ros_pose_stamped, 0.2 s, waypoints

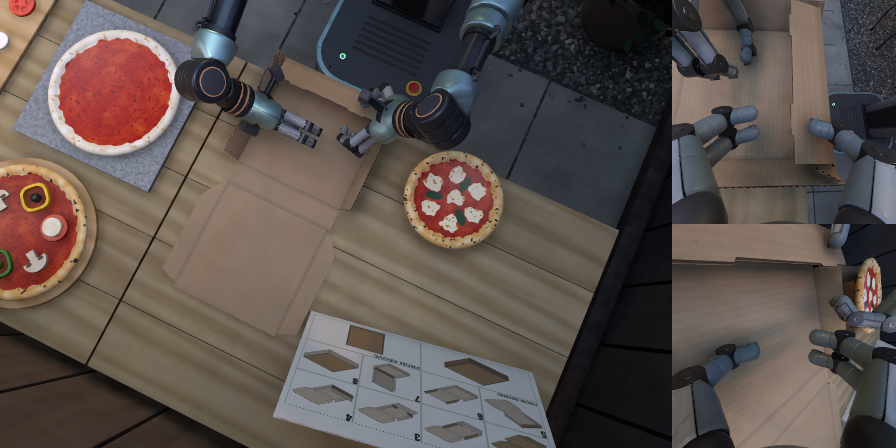R 569 2 35, -17 67 -72, 17 74 65, 48, tips 0 -33 130, 12 33 132, -12 33 131. L 508 75 56, -3 -62 -79, -100 5 0, 48, tips 0 33 130, 12 -33 132, -12 -33 132. Base. Camera 852 206 1086, -14 -7 -99, -44 90 0
right_pose: {position: {x: 0.5692, y: 0.0016, z: 0.0348}, orientation: {x: -0.051, y: -0.926, z: -0.358, w: 0.111}}
right_gripper: {position: 0.0484}
right_thumb: {thumb_x: 0.0000, thumb_y: -0.0328, thumb_z: 0.1301}
right_index: {index_x: 0.0115, index_y: 0.0325, index_z: 0.1319}
right_middle: {middle_x: -0.0115, middle_y: 0.0328, middle_z: 0.1315}
left_pose: {position: {x: 0.5079, y: 0.0752, z: 0.0561}, orientation: {x: 0.652, y: -0.684, z: 0.224, w: 0.239}}
left_gripper: {position: 0.0485}
left_thumb: {thumb_x: 0.0000, thumb_y: 0.0325, thumb_z: 0.1302}
left_index: {index_x: 0.0115, index_y: -0.0333, index_z: 0.1319}
left_middle: {middle_x: -0.0115, middle_y: -0.0328, middle_z: 0.1323}
base: {forward: 0.0000, left: 0.0000, turn_left: 0.000}

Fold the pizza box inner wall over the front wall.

right_pose: {position: {x: 0.5655, y: 0.0012, z: 0.0238}, orientation: {x: -0.050, y: -0.920, z: -0.372, w: 0.112}}
right_gripper: {position: 0.0583}
right_thumb: {thumb_x: 0.0000, thumb_y: -0.0425, thumb_z: 0.1321}
right_index: {index_x: 0.0115, index_y: 0.0328, index_z: 0.1320}
right_middle: {middle_x: -0.0115, middle_y: 0.0331, middle_z: 0.1315}
left_pose: {position: {x: 0.5070, y: 0.0749, z: 0.0491}, orientation: {x: 0.653, y: -0.684, z: 0.221, w: 0.241}}
left_gripper: {position: 0.0523}
left_thumb: {thumb_x: 0.0000, thumb_y: 0.0365, thumb_z: 0.1322}
left_index: {index_x: 0.0115, index_y: -0.0335, index_z: 0.1321}
left_middle: {middle_x: -0.0115, middle_y: -0.0329, middle_z: 0.1324}
